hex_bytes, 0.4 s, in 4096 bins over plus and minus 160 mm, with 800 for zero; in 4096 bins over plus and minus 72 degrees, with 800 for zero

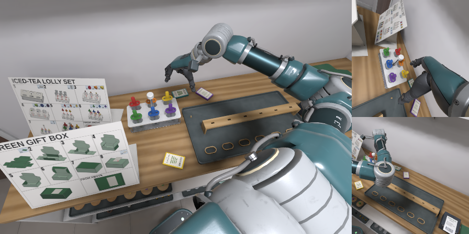R 16 422 460, 0 100 0, -85 -1 52, 96, tips 15 -12 123, 24 105 124, 7 106 125, -10 40 66, -21 39 60. Base. Head -34 54. Camera 1589, 0 82 58, 100 0 0

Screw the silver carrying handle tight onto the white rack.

7CE71C7CE800802806000800800800800800800800800800800800800800800800800800800800800
